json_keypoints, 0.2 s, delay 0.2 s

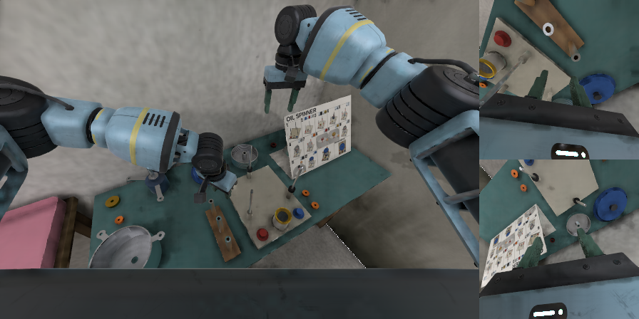R 621 -127 362, 0 0 -100, -12 99 0, 68. L 430 60 164, 10 -6 -99, 54 84 1, 43. Base. Camera 146 0 633, 67 0 -74, 0 -100 0
{"right": {"points": [621.1, -127.4, 482.2, 626.6, -170.7, 362.1, 615.9, -83.7, 362.3]}, "left": {"points": [417.8, 67.4, 283.2, 446.9, 87.1, 164.2, 412.9, 33.8, 163.8]}, "base": [0.0, 0.0, 0.000]}

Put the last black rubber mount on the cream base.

{"right": {"points": [621.2, -127.7, 481.1, 626.6, -171.1, 361.1, 615.9, -84.0, 361.1]}, "left": {"points": [356.9, 109.9, 282.1, 362.3, 147.0, 163.9, 321.5, 98.6, 163.7]}, "base": [0.1, -0.1, 0.000]}
